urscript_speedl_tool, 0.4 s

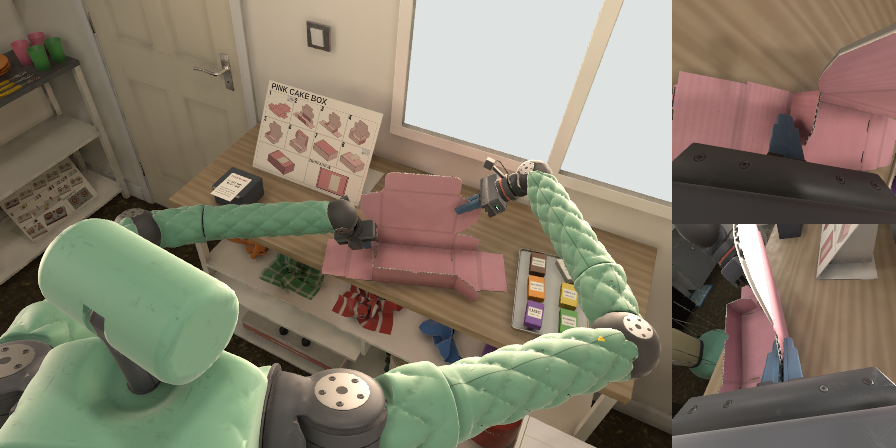R 328 968 1025, -76 64 14, 18 0 98, 3. L 78 1096 1013, 37 87 34, 93 -33 -17, 0. Base. Camera 1136, -1 71 71, 100 1 0

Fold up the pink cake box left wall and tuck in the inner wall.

speedl(in_tool([-0.001, 0.000, -0.001, 0.00, 0.00, 0.00]), a=5) # right
rq_move(255) # right
speedl(in_tool([0.008, -0.178, -0.070, 0.42, -0.50, 0.09]), a=5) # left
rq_move(255) # left
set_base([0.000, 0.000, 0.000])
